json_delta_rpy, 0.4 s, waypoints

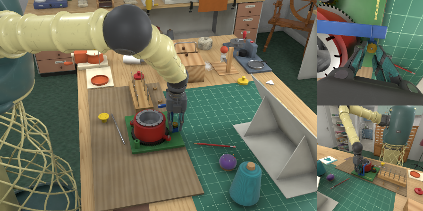R 682 -340 72, 0 0 -100, 94 -34 0, 24. Base. Camera 218 -1276 919, 31 75 -58, 92 -38 0

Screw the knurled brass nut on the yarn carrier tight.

{"arm": {"position": {"x": -1.3, "y": 0.9, "z": -0.5}, "rotation": {"roll": 0.0, "pitch": 0.0, "yaw": 0.1}, "grip": 0.35}}
